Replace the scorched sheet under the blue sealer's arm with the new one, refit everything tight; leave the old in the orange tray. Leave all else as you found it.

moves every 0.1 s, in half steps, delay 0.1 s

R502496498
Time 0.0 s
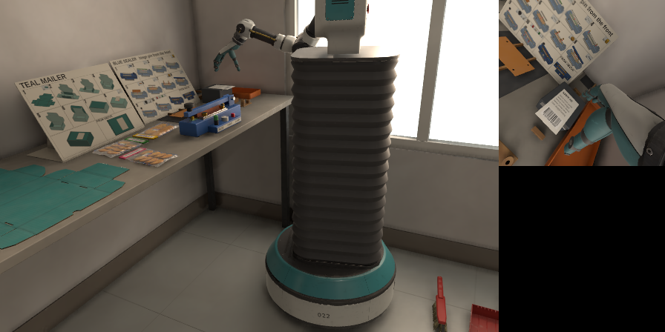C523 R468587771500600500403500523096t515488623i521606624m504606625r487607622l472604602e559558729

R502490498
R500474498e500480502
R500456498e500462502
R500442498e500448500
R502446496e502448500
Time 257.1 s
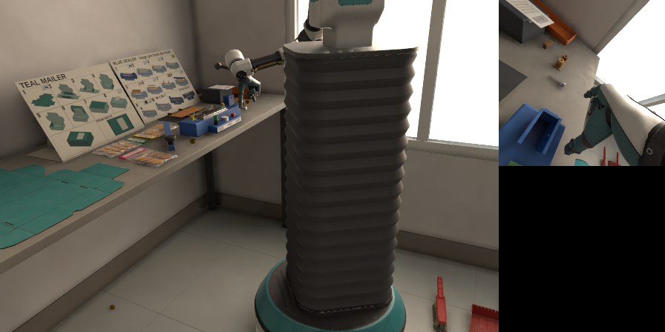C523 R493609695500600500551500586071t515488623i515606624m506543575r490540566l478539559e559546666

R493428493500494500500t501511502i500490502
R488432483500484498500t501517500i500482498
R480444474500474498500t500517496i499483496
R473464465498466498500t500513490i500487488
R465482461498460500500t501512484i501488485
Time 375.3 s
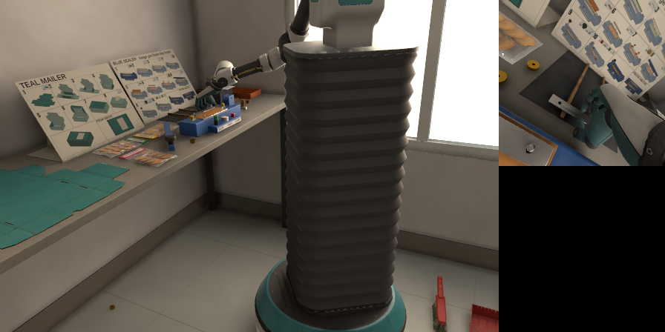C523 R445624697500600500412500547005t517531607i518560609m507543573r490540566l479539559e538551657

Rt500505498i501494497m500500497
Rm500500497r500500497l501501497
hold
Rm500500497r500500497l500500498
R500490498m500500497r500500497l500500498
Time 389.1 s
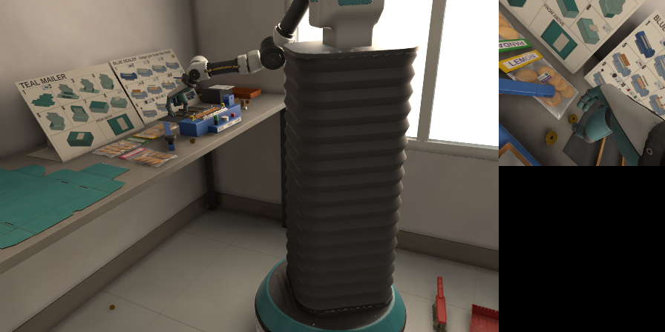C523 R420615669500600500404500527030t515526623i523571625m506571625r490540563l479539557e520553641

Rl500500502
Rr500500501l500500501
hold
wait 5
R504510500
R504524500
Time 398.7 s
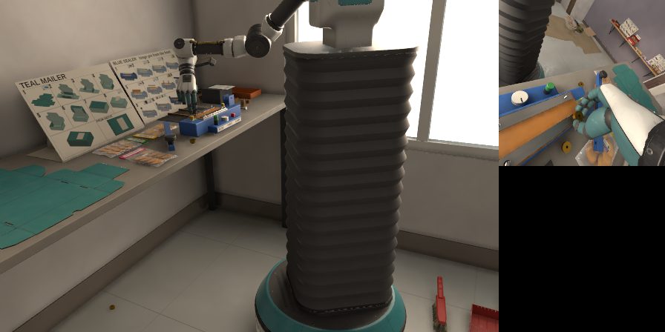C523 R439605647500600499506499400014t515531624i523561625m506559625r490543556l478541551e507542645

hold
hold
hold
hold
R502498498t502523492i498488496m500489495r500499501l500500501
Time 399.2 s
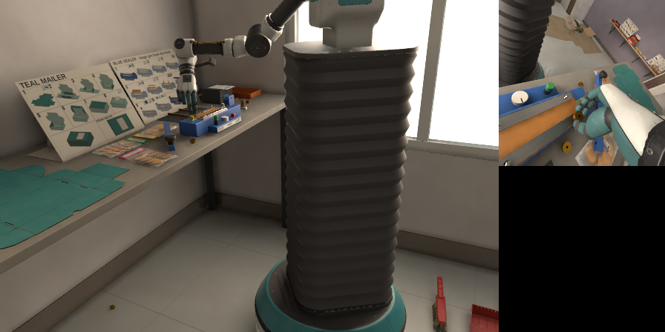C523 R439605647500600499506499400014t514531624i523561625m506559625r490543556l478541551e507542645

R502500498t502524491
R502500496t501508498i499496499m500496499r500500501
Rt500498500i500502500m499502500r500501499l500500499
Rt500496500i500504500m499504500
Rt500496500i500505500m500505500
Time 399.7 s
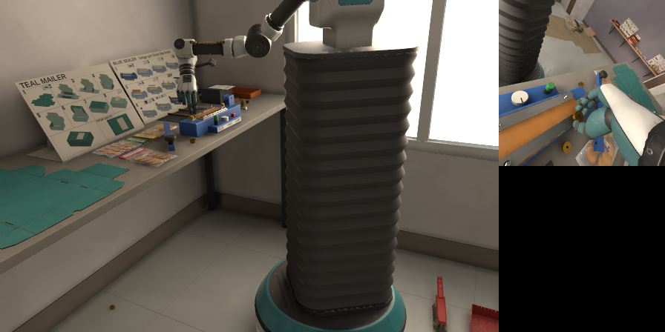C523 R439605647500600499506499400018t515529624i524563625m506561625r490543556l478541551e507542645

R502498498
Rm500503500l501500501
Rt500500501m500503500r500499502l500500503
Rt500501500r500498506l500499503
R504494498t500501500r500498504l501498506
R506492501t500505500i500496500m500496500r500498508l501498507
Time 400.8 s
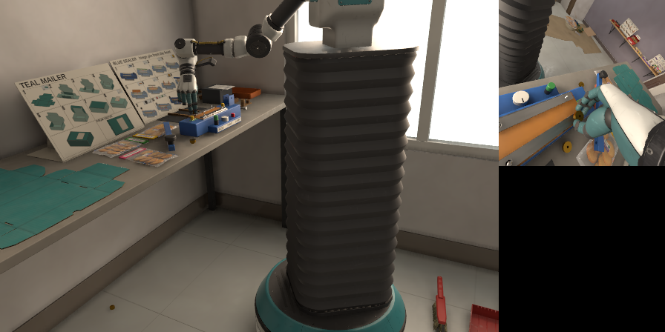C523 R439605648500600500506500400014t515532624i523562625m506562624r490540564l478539558e508542646

R504496496500506500500t502521492r500500497l501501497
R504496498502542500500t502518494i499492498m500492498r500500497l501501498
R504496498502580500500t502514495i499494498m500494498l500500498
R504496496500602500500t502511497i499495499m500496499r500500497l500500498
R504496496498606502500t502507498i499497499m500497499l500500498
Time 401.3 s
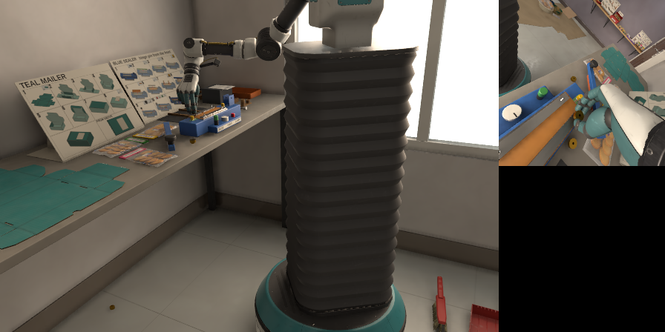C523 R440605648500600501463501407014t514533624i524561625m507562625r490540560l479540554e522547653

R504496496498604502500t502505499i499498499m500498499r500501497l500501498
R504496496500600502500t502503499i499499499m500499499r500501499
R502496496500596502500r499502500l500501500
R502496496500596502500t503504499i499497499m499496498l500500501
R500498498500596500500t503509498i499495499m499494498
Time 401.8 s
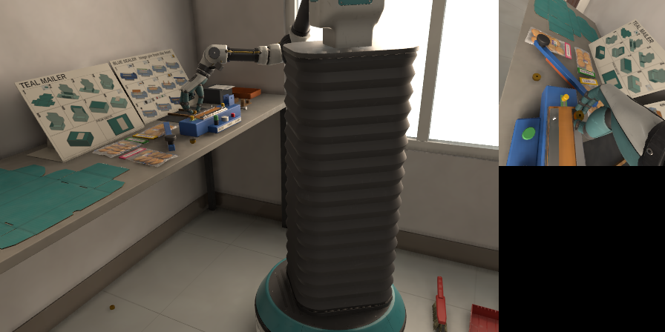C523 R440605647500600500406500467016t514532624i524563625m506564625r490542558l478541553e542555652

R500498498502602500500t503514496i499492498m499491497r500501499l500500499
R500496498502606500500t503517494i498490497m500490496r500501498
R500496498502612500500t501515495m500492497l500501498
R500498498502616500500t501513496i498492497m500493497
R500498498504616500500t500511497i499493498m500494498
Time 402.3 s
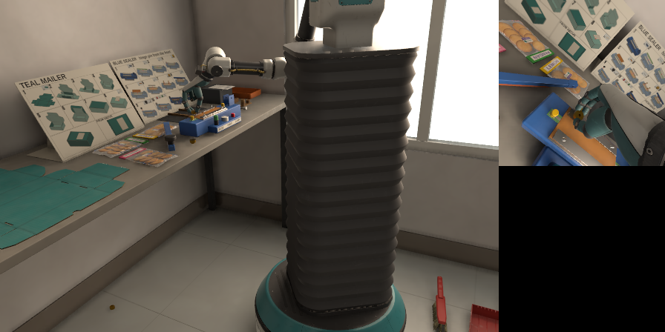C523 R440605647500600499417501555014t516533624i524562625m506562625r490543557l478542551e541564630

R500498500502616498500t500510497i499494498m500495498r500500499
R502496500502616498500t500509497
R502496500502614498500t500508498i499495499m500497499
R502498500502614498500t500504499i499498500m500499500
R502496500502608498500t500499500i500501500m500501500r500500501
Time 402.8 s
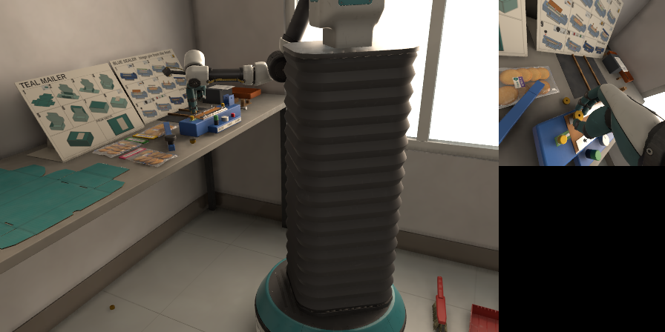C523 R440605648500600500500500600015t516532624i524562625m506561625r490543556l478542551e520559614

R504496500502544500500t500498500i500504500m500503500
R504498498500460500500t500497500i500506500m500506500
R506498499500404500500t500495499i500506500m500506500r500500503l500499501
R504494498500386500500t500494500r500500504l501498505
R502494498500384502500t499496500r500499503l500499504
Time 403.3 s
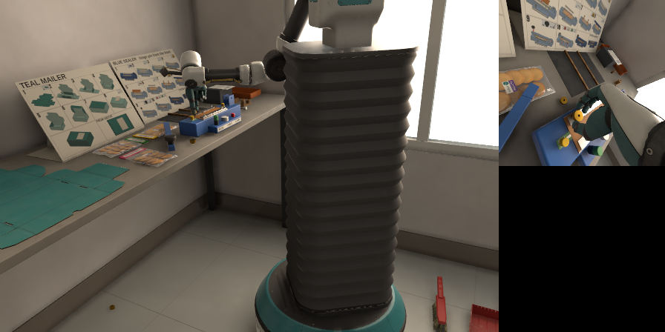C523 R440605648501600500474500596027t516526624i524569625m506568625r490542559l478541553e527562617

R498496498500384502500m500501500r500497504l500499503
R498496498500384502500r500498505l501498503
R498494498500382502500
R498494496498384502500r500500502l501500504
R500494496498386502500r500500501l500500501
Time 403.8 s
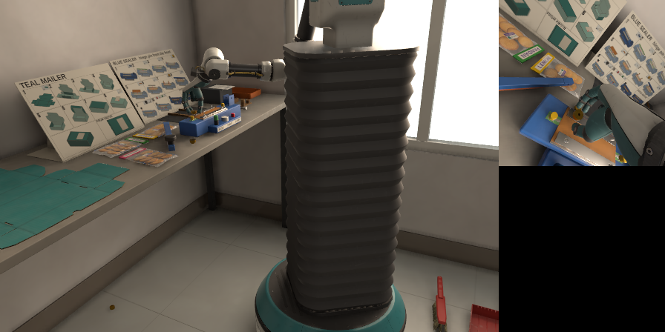C523 R440605648501600501405501532030t515524624i524569625m506569625r490540565l479538558e543562636

R500494496498392502500r500500501l500501501
R498492496498398504500l500500501
R498494496498402502500
R498492498498402502500
R498492498498402502500
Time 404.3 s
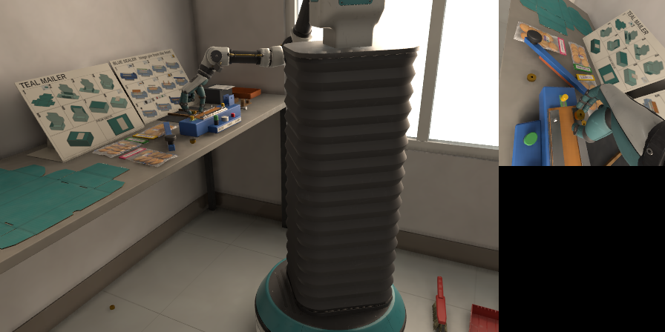C523 R440606648501600501415501448030t515524624i524569625m506569625r490540566l479539560e539553654

R496492498498400502500
R496494496498396500500t500502500i500499500m500499500
R496494496498394500500t500505500i500496500m500496500
R498494496498392500500
R500492496498442500500t500504500i500496500
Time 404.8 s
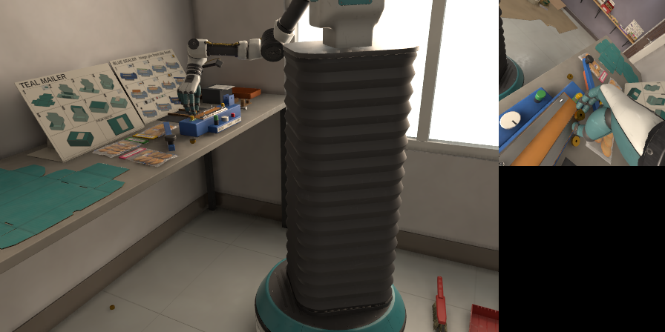C523 R440606648500600501486501401024t515527624i524566625m506566625r490540566l479539560e515545649

R501492494498522500500t500504500i500496500m500501500
R504494498500582500500t500505499i499498500m500498500l500500499
R506492499498602502500t502520493i498491497m500491497r500501498l500501498
R504494496498604502500t504533485i497484494m499483493r500500497l501500497
R501494494500600502500t505533484i498482493m499483492l501501497
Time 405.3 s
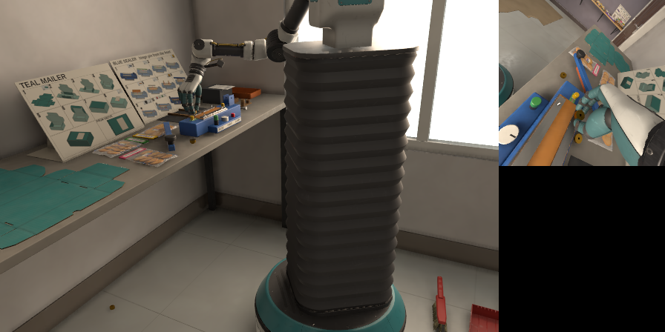C523 R440605648501600500438501422013t515535623i523563625m506565625r490541564l478539558e531549656

R496494496500598502500t504529487i498483494m499482492r500500497
R496494498500596502500t503526488i498484494r500500497l501501498
R496494498502596502500t500523490i497489496m501485493l500500498
R496494500502598502500t498518492i497492497m502489495r500500497l500500498
R498494502502604502500t497514495i498495498m502491497l500500498
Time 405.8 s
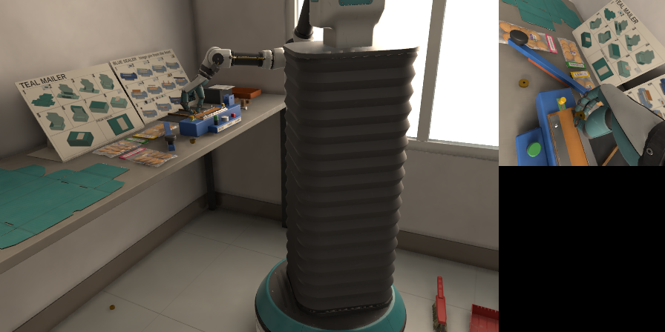C523 R440605647500600499400500494011t518536623i524560624m505563624r490540560l479540554e544558646

R498496502502610500500t496509497i499497499m501493498r500501497l500501498
R500496504502614500500t495507498i499498499m500494498r500501497l500501498
R500496504502614498500t495506498m500495498l500501498
R502496504502614498500t496502499i499500500m500496498r500501498
R502498502502616498500t498505498l500501499
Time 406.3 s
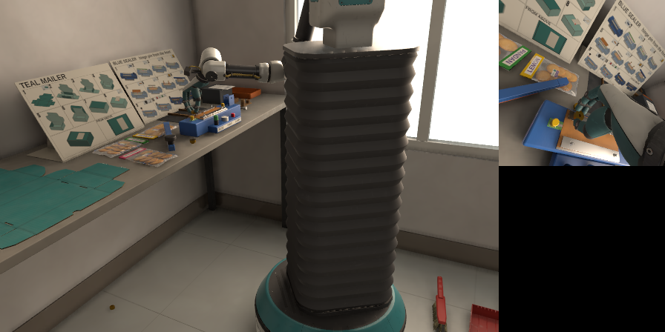C523 R439605647500600499438501578015t514532624i524561624m507563625r490541557l478541551e536564623

R502498500504616498500t500507498i499499500r499502499
R502496498502616498500t501505499i500498500m500499500r500501500
R500496498502614500500t502501500i500499500m500501501r500499500l500499500
R500496500502594500500t502498501i500501500m500504501
R500496498502552498500t502499500
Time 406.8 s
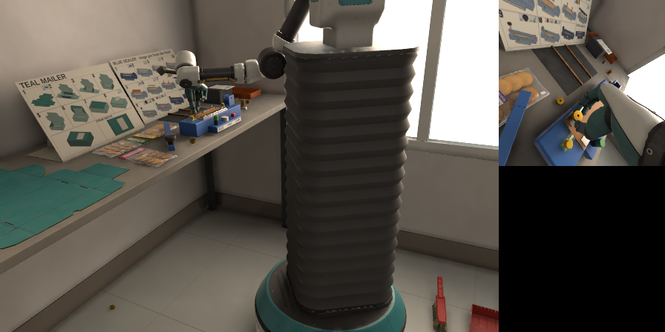C523 R440605648500600501528500596017t512530624i524562625m507562624r490541556l478541551e513556613

R500496498m500502500
R502496498498502500500
Ri500499500
Rt501502500
R500498498500496500500t501498500i500503500m500503500
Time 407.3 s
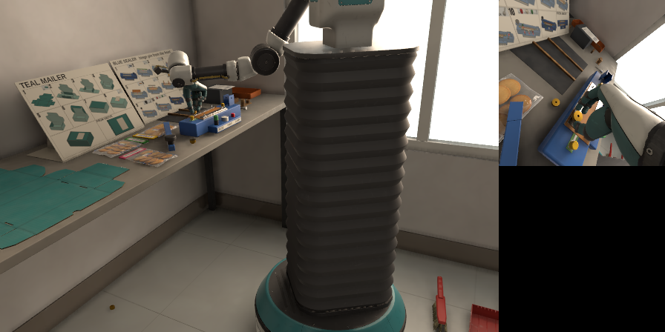C523 R440605648500600500535500594020t514528624i524563625m507564625r490541556l478541551e511554613

R500498498500460500500
R500498498500418500500t501497499m500503500
R504496498500392500500t501497500i500502500m500502500r500499502l501499503
R504494500500386502500i500502500r500499506
R504496498500386502500m500501501r500499505l501498504
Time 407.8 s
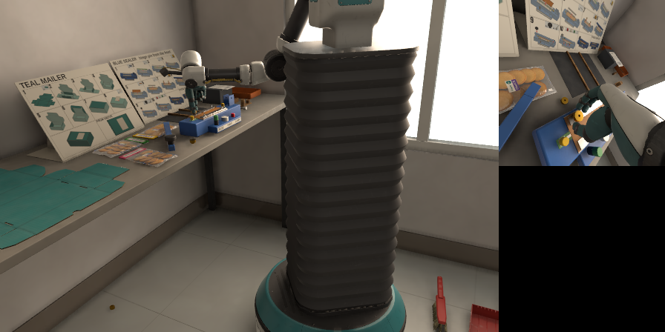C523 R440605648501600500471500596028t515525624i524567625m507568625r490540558l478540553e527562617

R502496498500384502500i500502501m500501501l500499505
R500496498500384502500r500501504
R500496498500384502500i500501500
R500496498500386502500r500501503l501500502
R500496498498388502500r500500502
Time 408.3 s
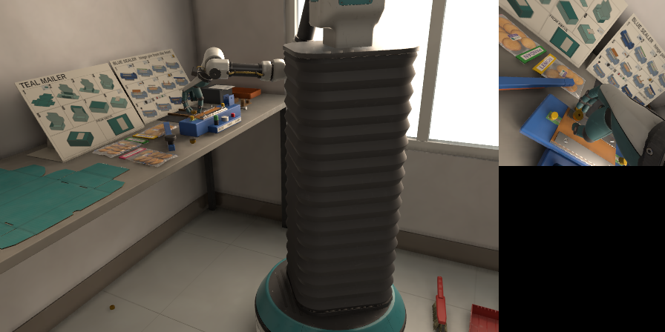C523 R440605648500600501404500529030t515524624i524569625m507569625r490541565l478539558e543562637

R500496498498394500500
R500496498498400500500
R500496498498404500500
R498494498496404502500
R498494498496402502500
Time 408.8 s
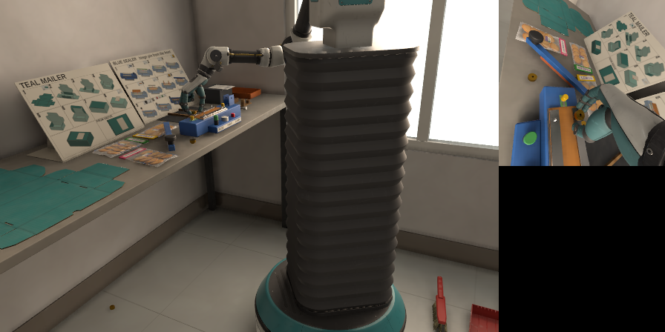C523 R440605648500600501416501446030t515524624i524569625m507569625r490540566l479539559e538552655

R498494500498400500500
R500494500498398500500t500503500i500497500m500496500
R500494498498396500500t500504500i500496500
R500494496498394498500i500496500m500494500
R501492494498450498500t500504500i500496500m500499499
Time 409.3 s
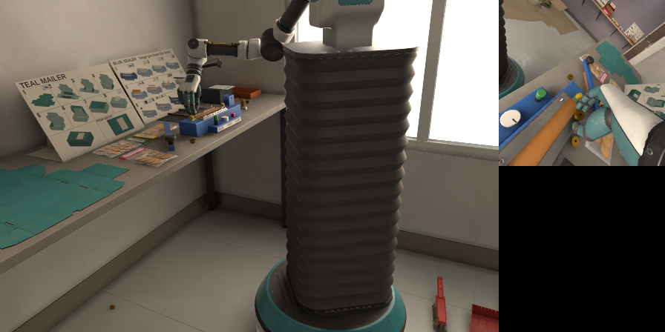C523 R440606648499600501487500401023t515528624i524566625m507565626r490540566l479539559e514545649

R501492494498530498500t500503500i500496500
R506496501500586500500t500499500i499500500m500499500
R508494499500602500500t501510497i499496498m499493498r500500499l500500499
R504494496498604502500t503523492i498490496m499486495r500500497l500500498
R500496496498602502500t504533485i498483494m499481491l500500497
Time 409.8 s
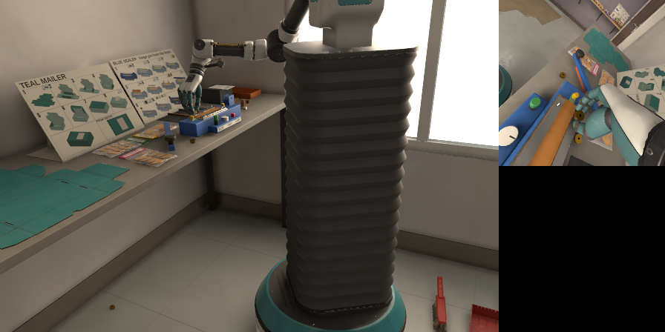C523 R440605648500600500437500422015t515533623i523562624m506564625r490540565l479539558e531549656

R498496498500600502500m499481491r500500497
R498494498500598500500t503528487r500500497l501501497
R498494498500596500500t503525489i498486495m500483493
R498496498502600502500t501522491i498487496m501486494r499500497l501501498
R498496498502604502500t500515494i498491497m501489495r499500497l500500498
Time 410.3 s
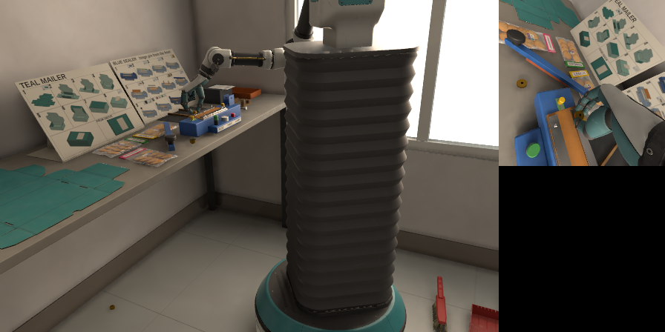C523 R440605648500600500400500496012t516534623i525561625m506562625r490540560l479540554e544558646

R500496498502608500500t499511496i498494498m499491496l500500498
R500496498502612500500t499507498i498496498m500494497r500501497l500500498
R500496500502616498500t498503499i499498499m500496498l500501498
R500496500502616498500t498501500m500497499l500501499
R502496500502616500500t499505499i499497500m500496499r500502499
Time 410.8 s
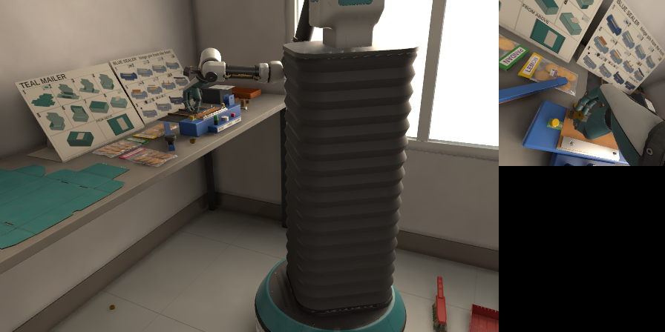C523 R440605647500600499440501580015t516532623i524562625m506562625r490541557l478541551e535564622

R502498500502614500500t500511497i499495499m500494498l500501500
R504498500502614500500t500506498i499497499m500497499r500501500
R502496498500614498500t501500500i500500499m500501500r500499500l500499500
R502496500500566498500t501499500i500502500m500503500l500499500
R500496500500484500500t501497500i500504500m500505500r500499500
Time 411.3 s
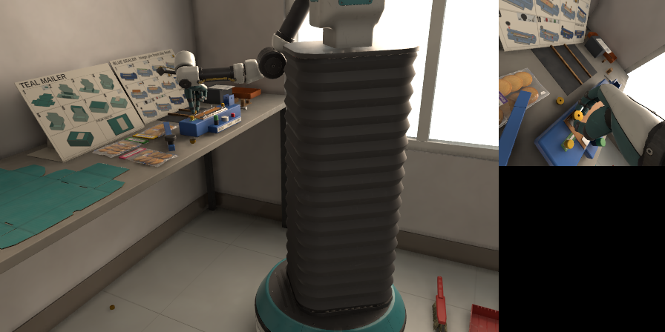C523 R440605648500600500524500597018t514529624i524563624m506562625r490542556l478541551e514556613

R502498500500416500500t502497500i500505500m500506500
R506496499500388500500i500503500m500504500
R504494498500384502500m500504500r500500502l501500501
R500496498500384502500t500498500i500501500r500498503
R498496496500382502500t499498500i500502500r500499506l501499505
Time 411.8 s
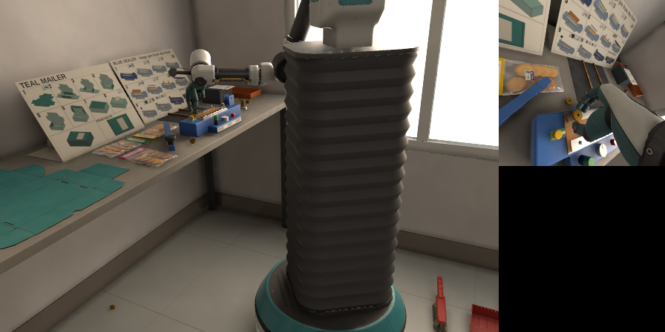C523 R440605648501600500444501583026t516527624i524567625m506569625r490541558l478540552e534564622

R500494496500382502500l500499504
R500494498500384502500i500502501r500500503
R500494498500386502500i500501501r500500502l500500502
R498494496498392504500r500500502
R498494496498398504500l500500502
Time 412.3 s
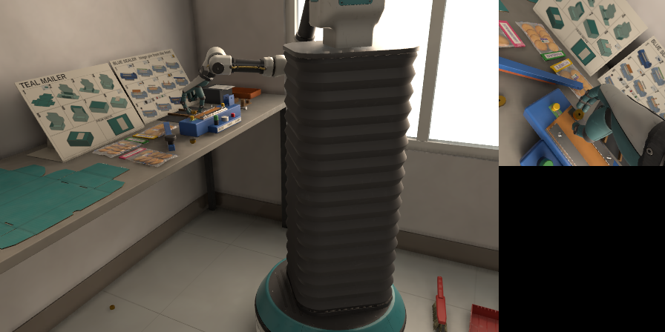C523 R440605648501600501400501500029t515525624i524570626m506569625r490540564l478539557e544559644

R500494498498402502500t500499501r500500502
R500494498498402500500l500500502
R498492496498402500500
R498494496496400502500
R498494496496398502500
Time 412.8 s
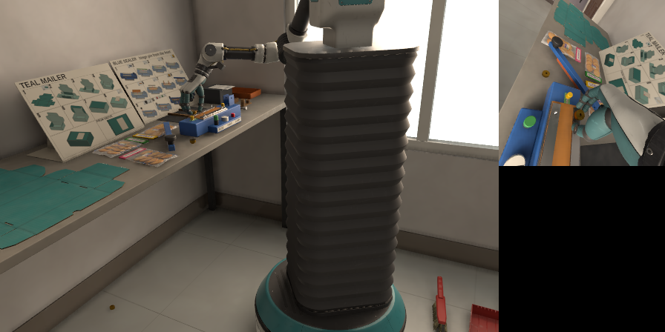C523 R440606648500600501433501426030t515524625i524570626m506569625r490540565l478539559e533550656

R498494498498394500500t500505500i500495500m500496501
R498492496498392500500
R499492494498420500500t500506500i500494500m500495500
R501492494498498502500t500504499i500498499m500498499
R502494498500568500500t500501500i500498500m500498500
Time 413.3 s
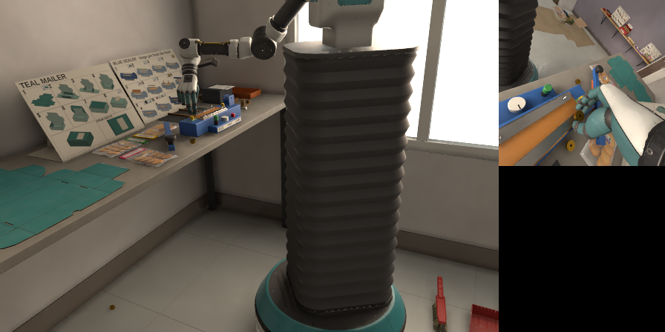C523 R439605647500600500490500401020t515529625i524564625m506565625r490540566l478539559e513545649

R508494499500600500500t500508498i499496499m500496499
R504494496498604502500t502518495i498491498m500491497r500501498l501500498
R502496496498602502500t503525490i498487495m499487494r500500497
R498496496500600502500t502518493i499490497m499488495l501501497
R498494496500598502500t502513495i499493497m499491496r500500497
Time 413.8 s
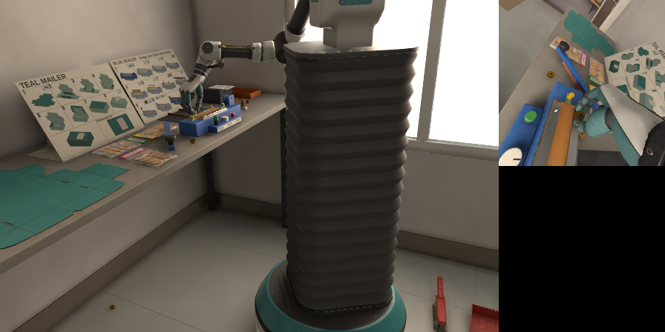C523 R440605648501600500418501443013t515535623i524561625m506564625r491540563l479540557e537552655

R498494496500596502500t501510497i499494498m500492497r500500497l500500498
R500494498502596502500t501509498i499495499m500494498l500500498
R500494498502602502500t501508498r500500497l500500498
R500496498502608500500i498495499l500501498
R498496500502612500500t500506498i498496498m500495498r500501497l500501498
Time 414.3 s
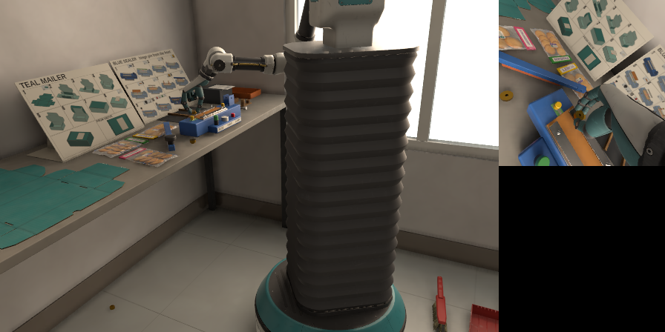C523 R440605647500600499403500525014t515534624i524562625m506564625r491540559l479540554e544562638

R500496500502614500500t500504499i499497499m500497499l500501498
R500496500502616500500t500502499i499498499m501498499r499501499
R502496502502616498500t499501500m501499500r499501500l501500500
R502496502502616498500t499502499r499501501l500499501
R502496500502614498500i500498500
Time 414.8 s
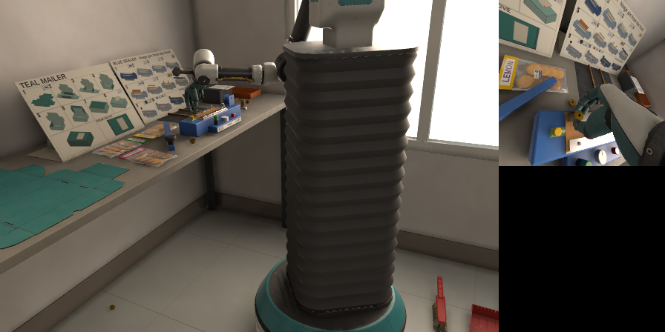C523 R440605648500600499468501595017t515531624i524563625m507563625r490541558l479541553e528562618

R502496498502614498500t500502500i500499500m499500500r501500500l499500500
R502496498502604500500t501500500i500501500m500502500l500501499
R500494500502566500500t502499500i500503500m500503500r500499499
R500496500
hold
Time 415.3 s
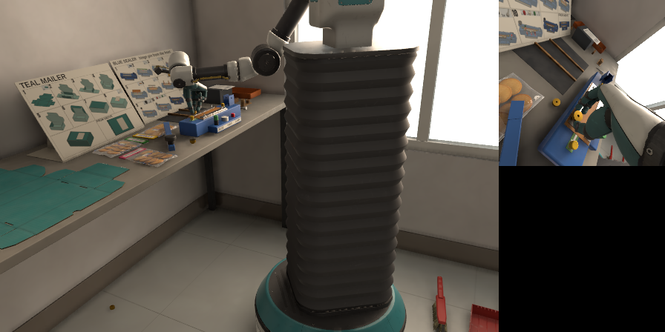C523 R440605648500600501535499594021t514529624i524565625m506565625r490541557l478542552e511554613

hold
R502496498500492500500t501501500
R502498498500456500500t501496500i500504500m500504500r500500502l501498502
R502498498500416500500t501495500r500500506l500499503
R504498498500392500500t500495500l501497504
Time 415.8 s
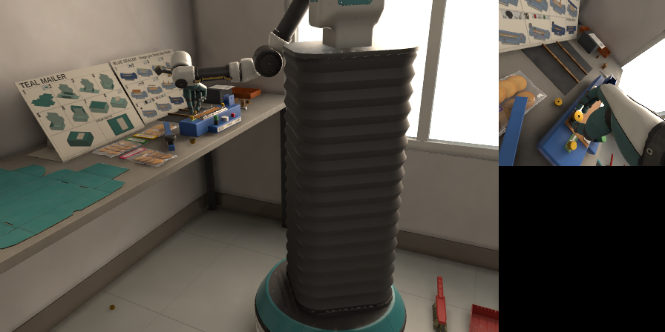C523 R440605648501600500508500600027t516526624i524568625m506568625r490540560l478540554e518558614

R504494498500386500500t499498500r500500503l500499505
R502496498500384502500r500500502
R500496500500384502500r500500502
R500496498500384502500t500501500l501500502
R500496498500384502500r500500502
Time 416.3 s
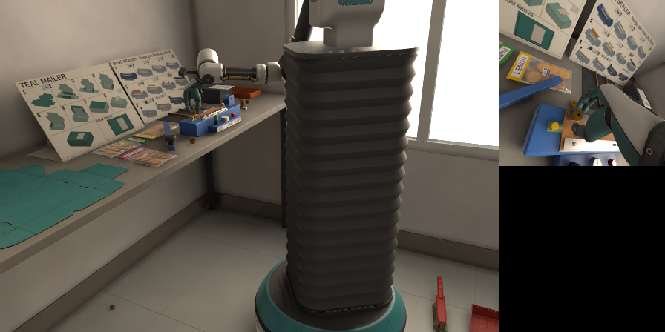C523 R440605648501600501421500562031t515524624i524569626m506569625r490540565l478539559e539564627

R500496498498386502500
R500496498498390502500
R500494498498394500500
R500494498498400500500
R498494498498404500500
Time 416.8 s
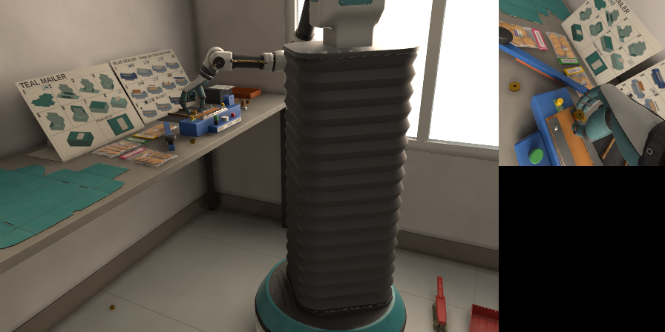C523 R440605648500600501403501474030t515524624i524569626m506569625r490540566l479539560e543556650

R498496496498404502500
R498494498496404502500
R498494498496400500500
R498494500498398500500t500504500i500495500m500495500
R498494498498394500500t501511498i499494499m500495499r500500499l500500499
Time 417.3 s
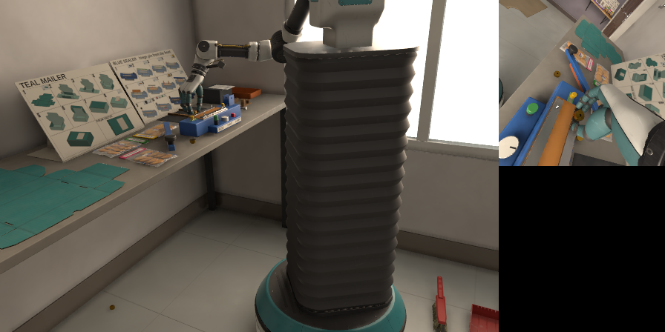C523 R440606648500600501455500411028t515525624i524569626m506569625r490540566l479539560e525548654

R500494496498396500500t500503500i500496500m500497500r500500501l500501500
R501492494498456498500t500503500i500496500l500501500
R502492496500536498500t501510497i499494498m500494498r500500499l500500499
R506494499500590498500t503529488i498486495m499486494r500500497l500500497
R508494499498604500500t505539480i497481492m499481491
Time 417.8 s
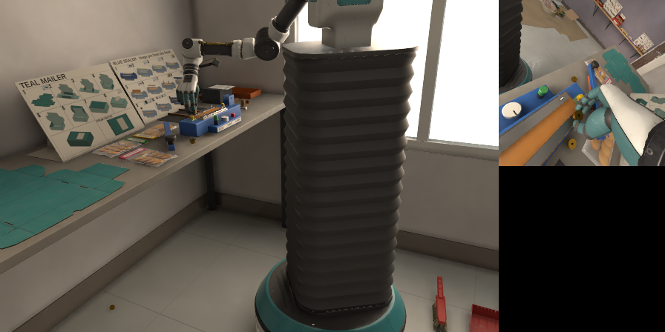C523 R439606648500600501466501406015t514533623i524563625m506563624r490540565l479539558e521547653

R504494496498604502500t505532484i497483493m499485492r500500497l501500497
R503494494500602502500t506530486i497483493m499483492r500500497l501501498
R501492494500598502500t506526489i497484494m499484493l501501498
R498494496500596502500t506523491i498487496m500486495r500500497l500500498
R498494496500596502500t506518494i498489497m500489496l500500498
